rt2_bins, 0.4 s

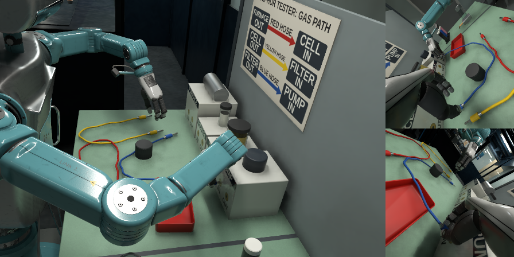R 600 -129 59, 16 5 -99, -2 100 5, 9, tips 16 32 124, 20 56 126, 5 56 125. L 474 183 108, 16 8 -98, -46 89 0, 33, tips 15 -23 124, 21 -71 126, 4 -71 125. Base. Camera 325 -806 656, 25 82 -51, 97 -22 11

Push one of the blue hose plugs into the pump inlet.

0 130 128 128 128 128 128 255 128 131 126 128 126 127 128 127 128 128 128 128 128 128 128 166 128 128 128 128 128 128 128 128 128 128 128 128
